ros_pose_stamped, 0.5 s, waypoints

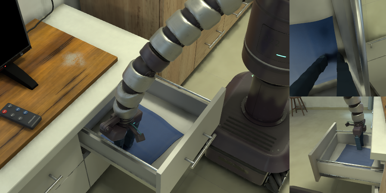R 604 -334 337, 11 -12 -99, 99 -12 12, 36. Camera 1211 223 1520, -55 -39 -74, -57 82 -1
pose: {position: {x: 0.6041, y: -0.3344, z: 0.3373}, orientation: {x: 0.750, y: 0.657, z: 0.001, w: 0.079}}
gripper: {position: 0.0359}

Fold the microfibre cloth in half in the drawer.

pose: {position: {x: 0.6029, y: -0.3358, z: 0.3306}, orientation: {x: 0.750, y: 0.657, z: 0.001, w: 0.079}}
